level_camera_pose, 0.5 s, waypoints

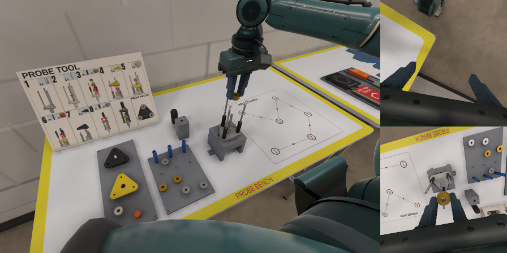R 130 295 422, 0 100 0, -91 0 -42, 26. L -433 393 -14, 0 100 0, -74 1 -68, 110. Base. Head -26 46. Camera 1360, 0 72 70, 100 0 0
R532574356500600500409500458026 L392598247500600500426501432110 B500500500 E500500

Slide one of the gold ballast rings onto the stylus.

R534578358500600500409500458001
